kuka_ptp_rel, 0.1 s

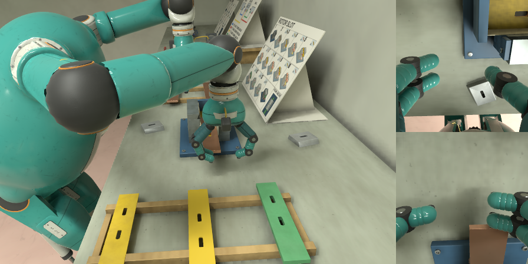R joints 74 91 -44 117 -85 90 53, 437 -338 39, 0 0 -100, -99 11 0, 48, tips 0 -33 129, 12 32 130, -12 32 130. L joints 121 41 -69 109 -77 94 -6, 395 -13 122, 1 0 -100, -20 -98 0, 49, tips 0 33 146, 12 -32 147, -12 -32 147. Torso joints 403. Base. Camera 305 -941 401, 11 90 -43, 99 -15 -5

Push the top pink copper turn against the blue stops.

R: PTP_REL {A1 0.35, A2 -0.69, A3 -0.04, A4 0.16, A5 -0.22, A6 0.39, A7 0.76}
L: PTP_REL {A1 -0.30, A2 1.56, A3 -0.09, A4 1.36, A5 0.26, A6 -0.12, A7 3.44}
L: GRIP(49.5)
